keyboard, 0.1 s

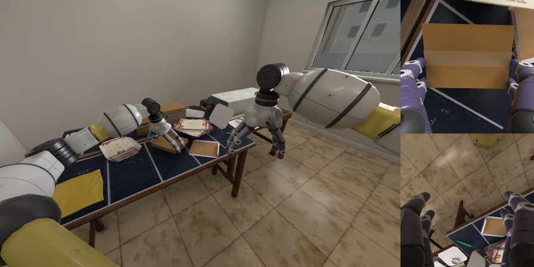R 259 417 529, 0 100 0, -100 0 3, 202, tips 29 -117 235, 29 116 235, -29 116 235, -29 -116 235. L -257 613 860, 11 97 22, 90 0 -44, 202, tips 29 127 228, 29 -124 230, -29 -126 229, -29 128 228. Camera 668, 0 52 86, 100 0 0

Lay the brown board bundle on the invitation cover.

L> d5 f1 s3
